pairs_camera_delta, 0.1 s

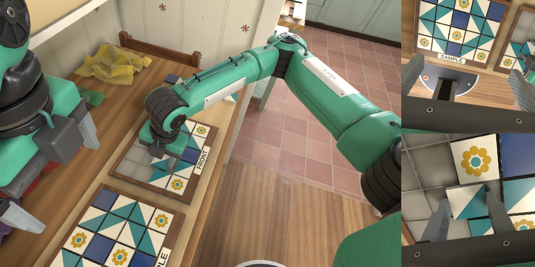R -107 72 640, -18 59 79, 93 37 -6, 46. L -173 56 294, -9 62 78, 25 -74 62, 110. Base. Camera 1435, 9 -62 -78

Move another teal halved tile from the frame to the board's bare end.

R: position x=+0 y=+0 z=+0 grip=-4 | L: position x=+0 y=+0 z=+0 | base forward=+0 left=+0 turn_left=+0.0
